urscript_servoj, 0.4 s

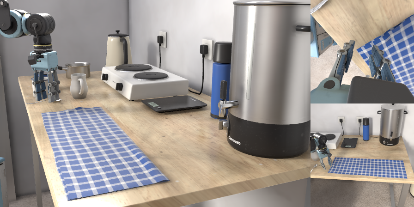R joints -13 -10 103 0 89 -75, 699 102 947, 1 1 -100, 100 -4 1, 46. Camera 1556 -955 1273, -36 89 -26, 93 38 0
servoj([-0.2260, -0.1668, 1.8048, 0.0008, 1.5488, -1.3085])
rq_move(158)

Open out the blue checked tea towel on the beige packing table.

servoj([-0.1860, -0.1449, 1.8471, 0.0124, 1.5706, -1.3570])
